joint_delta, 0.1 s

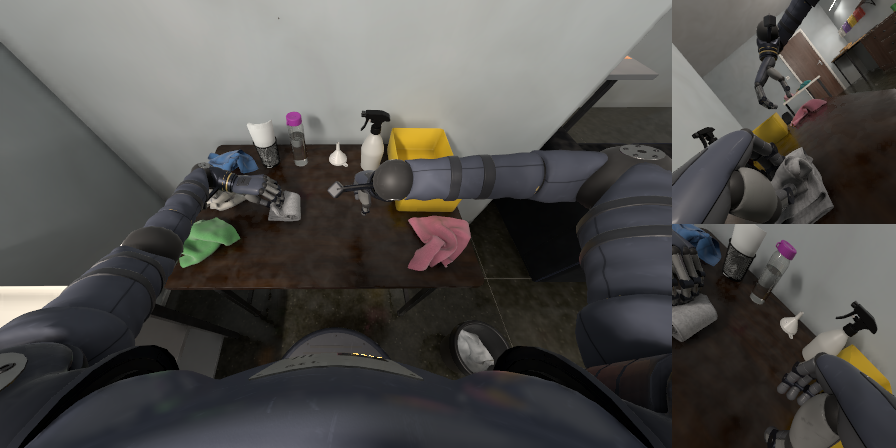R joints 83 36 -100 118 40 -73 83, 500 -70 813, 0 0 -100, 99 17 0, 40, tips 15 20 124, 21 74 125, 4 75 125, -13 75 122, -28 77 109. L joints 48 24 -32 33 110 -97 -108, 561 196 721, -7 -58 -81, 10 80 -59, 7, tips 16 -41 122, 20 -62 125, 4 -63 124, -13 -60 122, -28 -61 109. Torso joints 604. Base. Head 0 57. Camera 120 0 1301, 54 0 -84, 0 -100 0

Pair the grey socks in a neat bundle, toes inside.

R500500500500500500500501t500500500i500500500m500500500r500500500l500500500 L500501500502500500502493t500500499i500502500r500500500l500499500
